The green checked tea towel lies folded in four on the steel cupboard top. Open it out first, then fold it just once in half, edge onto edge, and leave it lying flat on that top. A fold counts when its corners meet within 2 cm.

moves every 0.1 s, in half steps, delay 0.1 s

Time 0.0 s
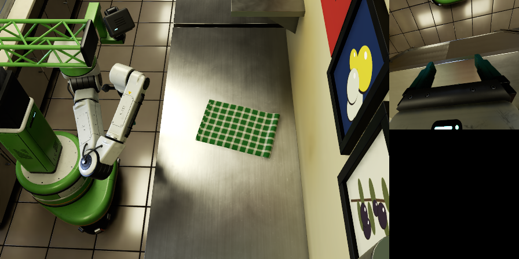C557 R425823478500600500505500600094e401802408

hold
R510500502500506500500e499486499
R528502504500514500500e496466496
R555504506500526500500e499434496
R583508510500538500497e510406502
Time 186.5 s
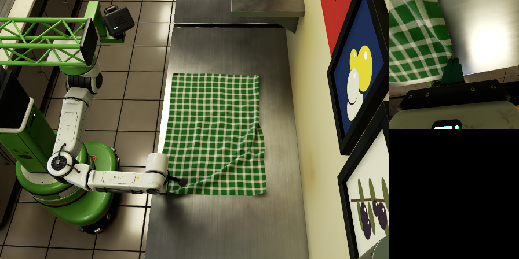C557 R455861404501600500490500400002e372803407

R496500493
hold
hold
R500500500500500500522
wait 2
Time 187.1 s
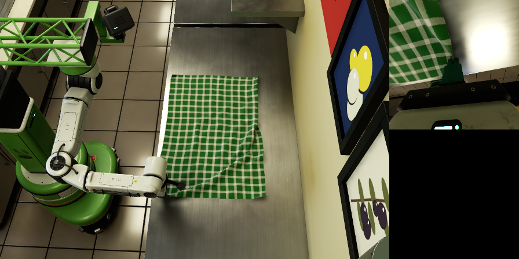C557 R454862403501600500490500400002e371803407

hold
hold
hold
hold
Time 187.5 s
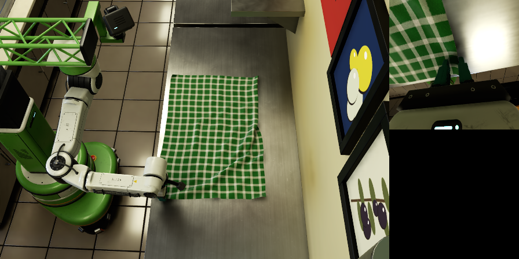C557 R454862403501600500490500400024e371803407

R499502493
R498504486
R499504482
R499502482
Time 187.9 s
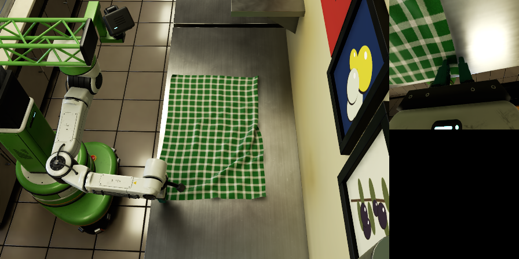C557 R454862401500600500490500400024e371803407

R499502487
R499500496
hold
hold
R497480503500502500500
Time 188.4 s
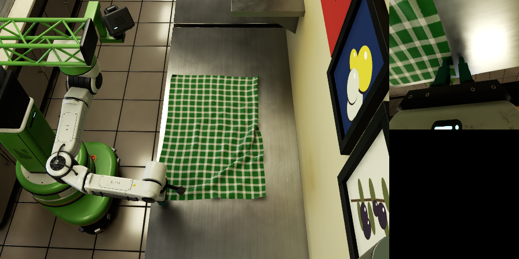C557 R454863399501600500490500400024e371803407

R496458507500508500506
R494440514500528500500
R491432519501552501515
R491432525500574500500e496472498
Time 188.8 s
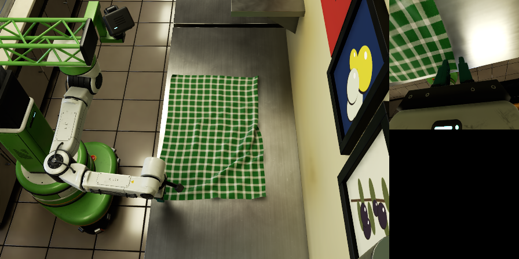C557 R453853401501600500476500403030e370798406

R491440525500584500508e492478500
R492456521501572501500e497486500
R494470514501552501500e497484500
R497488508500526500500e500492497
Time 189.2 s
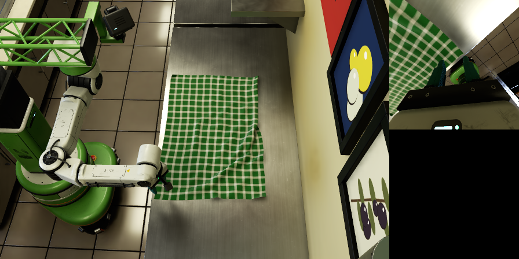C557 R451842406500600500430500428043e369794406

R500494503500508500500
hold
R500500500500500500500
R500500500
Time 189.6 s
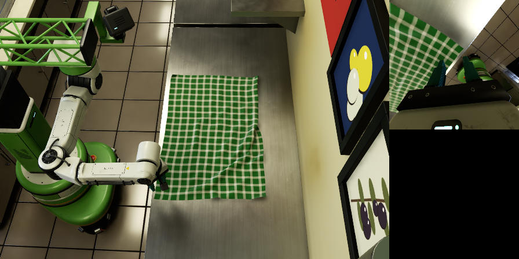C557 R451841406500600500425500434043e369793406

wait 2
R500482503
R504466504
R524458505499504499500
R549462506496508496500
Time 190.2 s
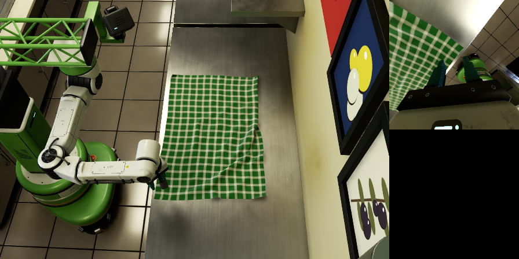C557 R451836407500600500425500434043e371790406

R579478506496512493500
R600494502496514490500
R612502500495514488500
R612502500495514488500
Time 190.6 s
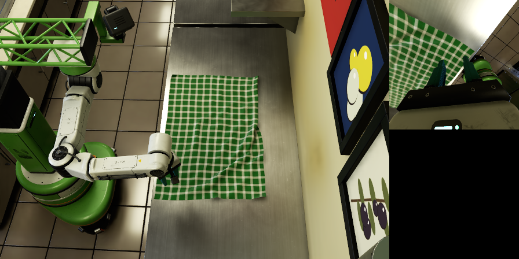C557 R469833408506600497419503441043e387788406

R612502500495514488500
R612502500495514488497
R612500502495516486500
R612498502495516486495
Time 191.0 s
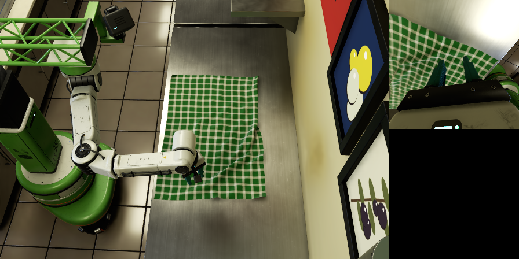C557 R493833408513599493414507449043e406787409

R612496502496514487500
R613496501496514487500
R613494501496514487497
R612492502495514486494
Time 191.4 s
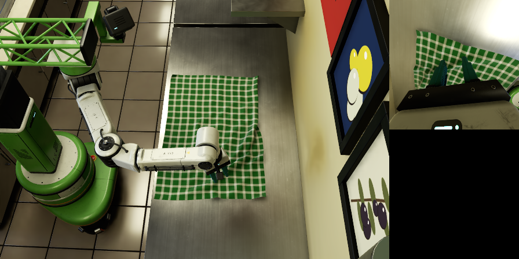C557 R517833409520597489410514459035e425786417

R610492504496514484500
R603494502498514486500
R581496501498512489500
R555496501496508493500
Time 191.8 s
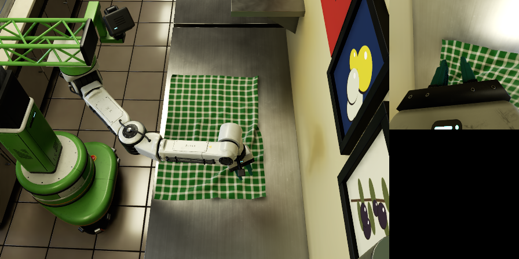C557 R539831410528595485408522468032e442785430

R528498498
hold
hold
hold
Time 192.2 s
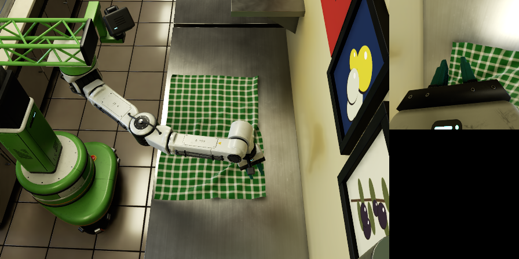C557 R544831410529594483408523470032e446785433

hold
R499512499496488498500
R501530499489474500500
R500552497480458502500
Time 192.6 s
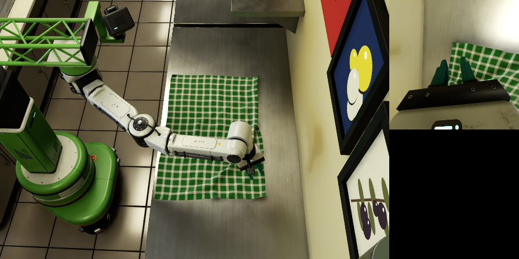C557 R544834410531593482411522461032e444787431

R501566501474446502500
R500574500470440503500
R501574499470440503500
R501568499473450503500
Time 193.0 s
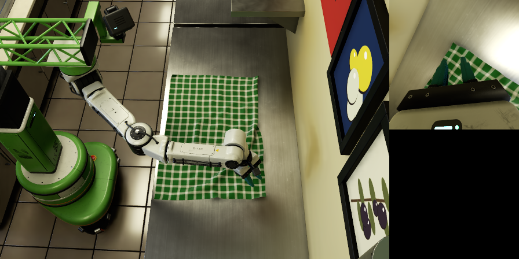C557 R544849410538590478435509425032e440795427

R500560500479464504500
R500546500489480502500e497532500
R500536497497492500500
R502526493
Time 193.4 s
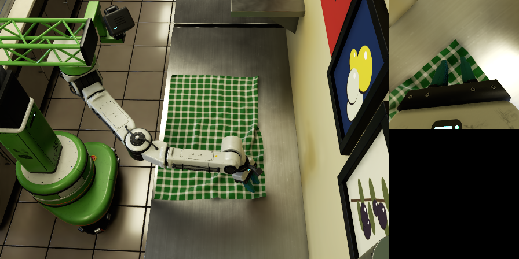C557 R545860409540588476449500414032e439801427

R503516486
R506506478
R508506473500500500497
R509506472
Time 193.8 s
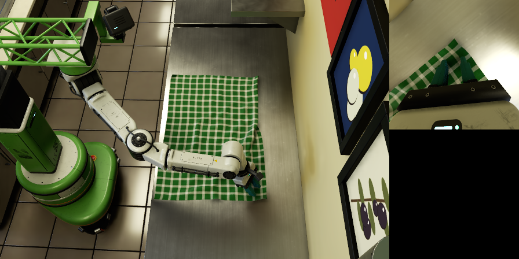C557 R546861405541588476450500414032e440803428

R508506473
R506506478500502500509
R503506483
hold
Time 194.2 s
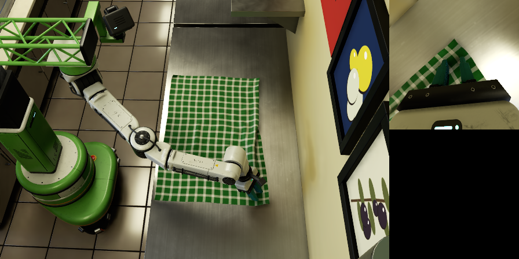C557 R548861401541588476449500414029e443803431

hold
hold
hold
hold
R496486501500498503500
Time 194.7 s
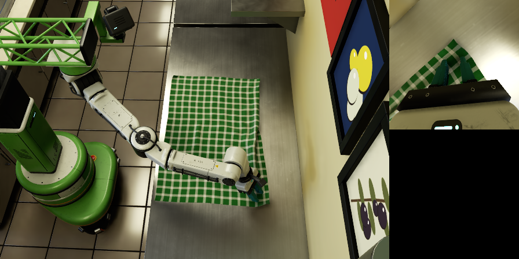C557 R548861401541588476449500414030e443803431

R490464504500496506507
R481434506497484511500
R474418510495472518505
R474428510498470521500
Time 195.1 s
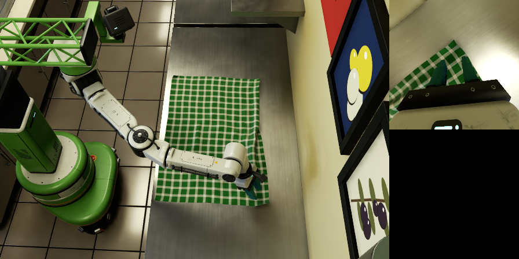C557 R544850402536590478459494409043e441796429

R481452509498474518500
R490478504500484511500
hold
R500498500
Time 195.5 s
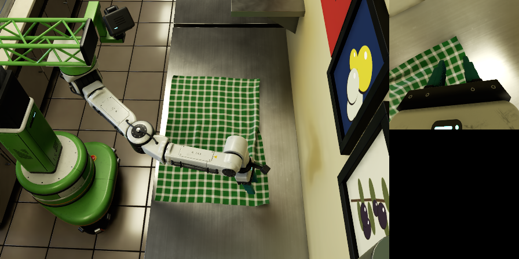C557 R541844403531593482472491405043e442792429

hold
hold
hold
R502498517499498501500
R507494540500496503496
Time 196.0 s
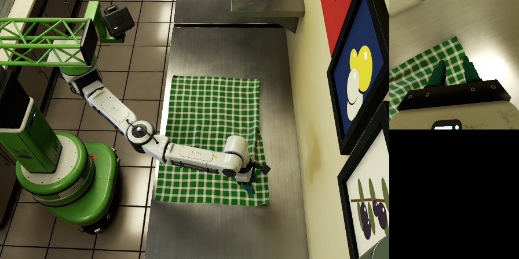C557 R542843403531593482472491405043e443791430

R513488570501492504500
R518486593503490506493
R520484607503488506500
R522484608505488506497
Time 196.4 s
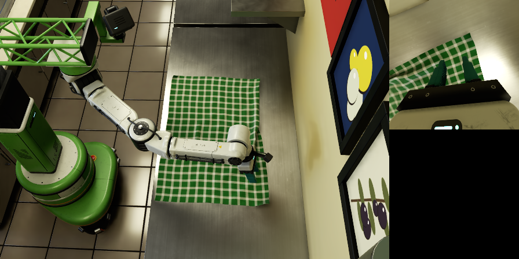C557 R545841419529594484478490403036e446789433

R520482607505488506500
R522482611503488506500
R522484611503488506500
R520484610505488506495
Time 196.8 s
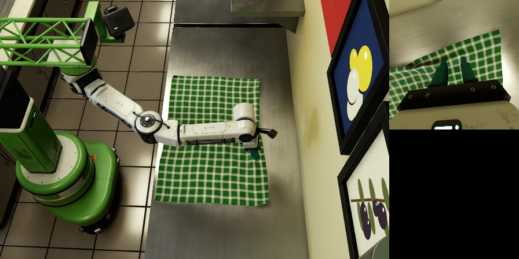C557 R549838442526596489487492401033e453787441

R519484608505488506500
R520482610504488504497
R522484608504488504500
R521484601504488504500
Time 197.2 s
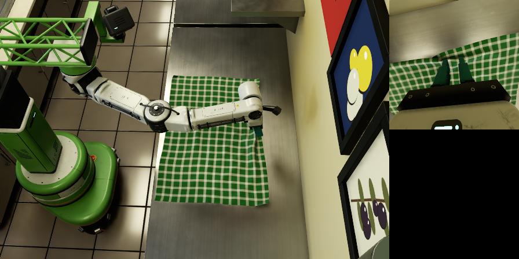C557 R553834465523597494496495400025e460785452

R514488580503490503500
R509492554501494501500
R505496526501498501500
hold
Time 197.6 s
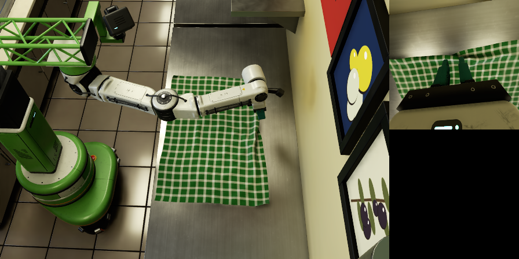C557 R556832480521598497502497400025e464784460

hold
R498504521
R497510547500502500504
R495518576
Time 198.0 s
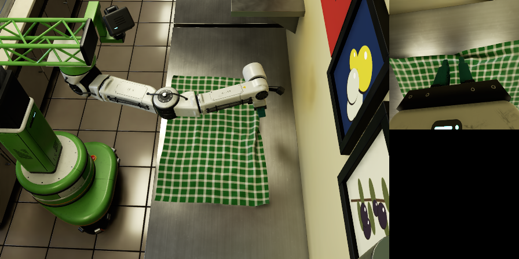C557 R556833484521598498502497400025e465784462

R492524595500504500508
R491528607500504500500
R491528607500504500503
R491526607500504500500
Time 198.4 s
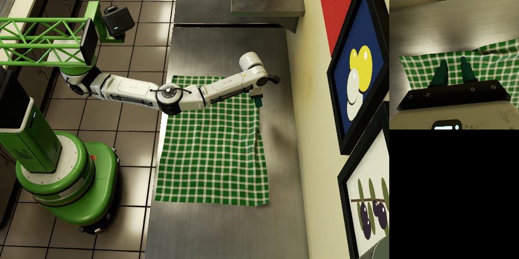C557 R554838504521598497499497400036e468787470

R492524609501504499503
R491526610501504499500
R491528607500504500504
R492530603500504500500
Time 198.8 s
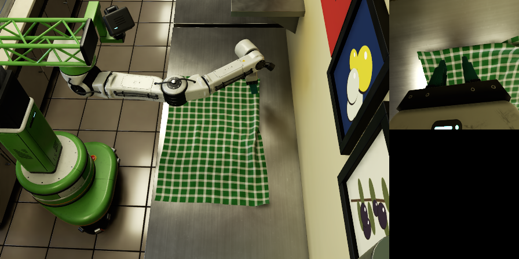C557 R552844526521598497496497400042e472789484

R492534597500504500500
R496546581
R499556561
R502558534
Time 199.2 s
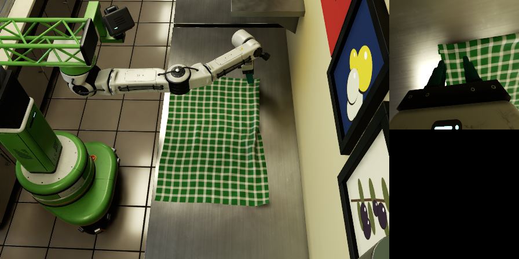C557 R551853545520598496494497400043e473794499

R501548518
R501536507
R501522501501500499493
R499510499
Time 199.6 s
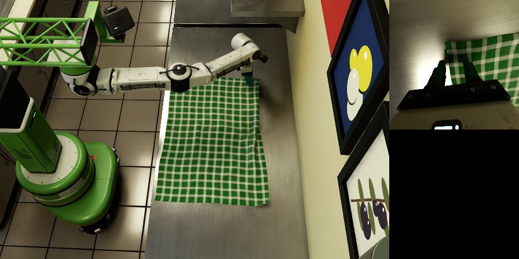C557 R551862549521598496494497400043e473798502

R497504497500500500486
R499504496
R499504496500500500485
hold
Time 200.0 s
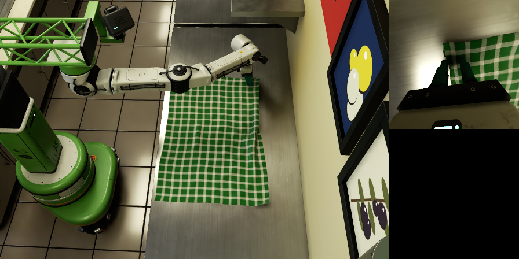C557 R551862548521598496494497400024e473798501

R500506497500500500493
R499506496
R499506496501500501495
hold
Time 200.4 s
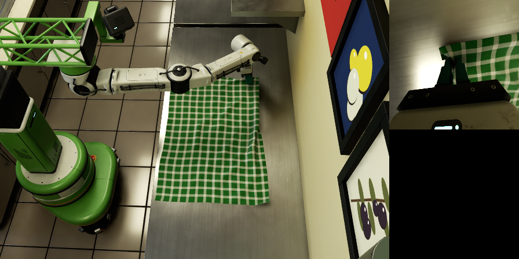C557 R551862548521598496494497400010e473798500

R500506497500500500495
R499506496
R500506494
hold
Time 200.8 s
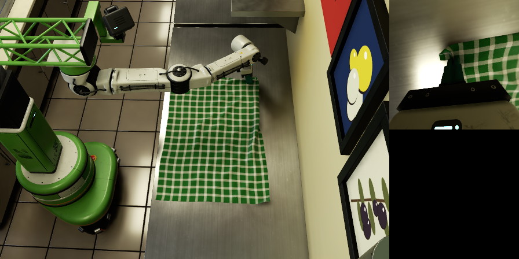C557 R551862547521598496494497400003e473798500

hold
hold
R497494494
R495478491
R491458487e498484469
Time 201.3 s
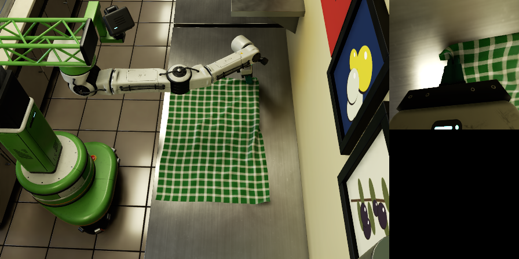C557 R550862546521598496494497400003e473797498

R485444481e499478460
R481442477
R478448477
R482464481
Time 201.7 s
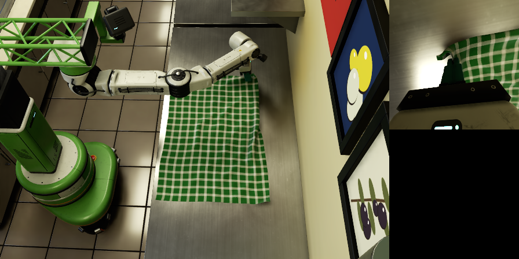C557 R547851543521598496494497400003e473792489

R489476488
R495490494
hold
hold
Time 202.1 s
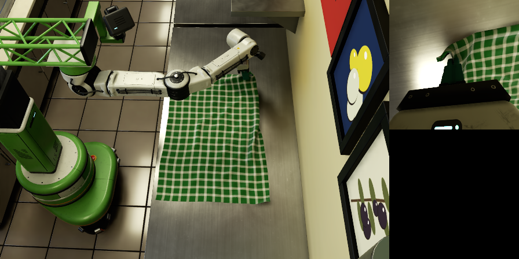C557 R545847540521598496494497400003e472790487

hold
hold
R492488494503508500500
R481472485506516500500
R467452473508528503500
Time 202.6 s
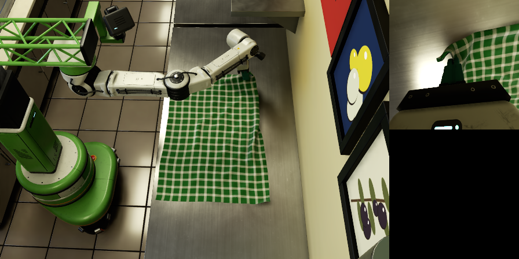C557 R544845539521598496490498401003e472789483

R456438467510538505500
R448434461513544505500
R445438458511546506500
R446446457508544506500
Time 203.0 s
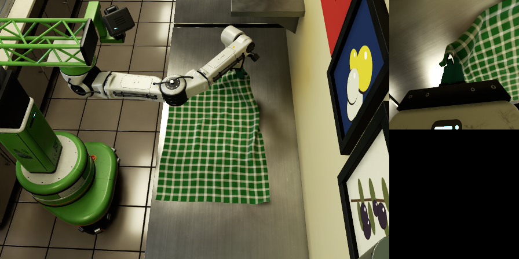C557 R535833532518598499463505407003e468783471

R449454460505540506500
R460466469505532506500
R472478479504522504500
R486490491
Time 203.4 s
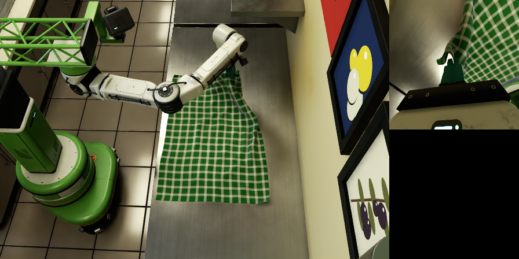C557 R526824525514599499441508420003e465780462

hold
R500500500
hold
hold
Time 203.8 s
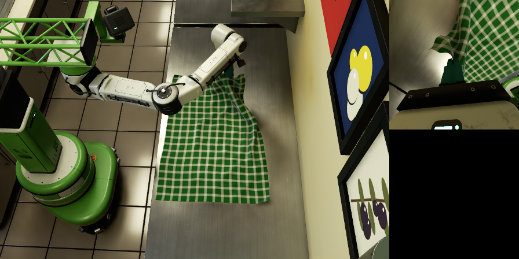C557 R525824524513599499439507421003e465780462

R500498500
hold
hold
hold
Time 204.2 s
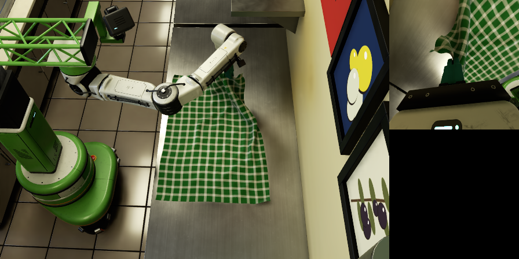C557 R525823524513599499439508421003e465780462

R500500500500502500500
hold
hold
hold
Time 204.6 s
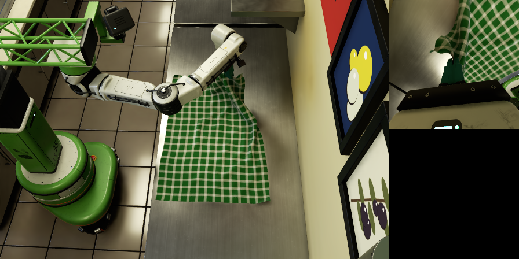C557 R525824524513599499438507422003e465780462

hold
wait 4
R504498504499486496500
R512500510495472491500
R522506518489454485500
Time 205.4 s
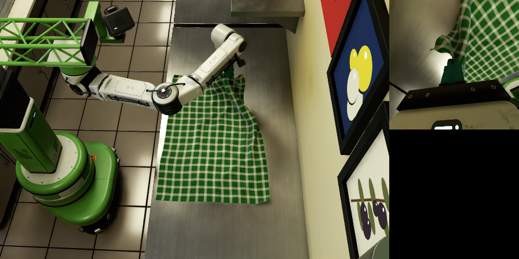C557 R526824524515599499444508418003e465780462

R530512524484438480500
R537524525480432475500
R539532527478436474500e507516510
R533530524482450478500
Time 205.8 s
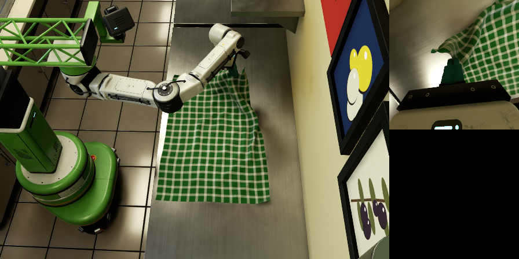C557 R532827529531595497484502401003e466781465

R523522516488464484500
R511510509492482491500
R503504503497494497500
hold
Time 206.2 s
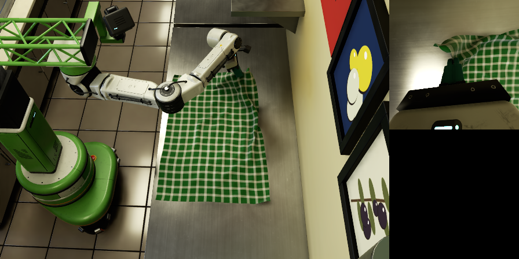C557 R536831532541591497506494400003e467782466

hold
hold
hold
hold
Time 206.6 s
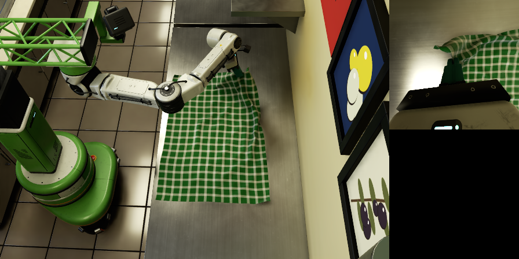C557 R537832532541591497506494400003e466782465

hold
hold
hold
hold
hold
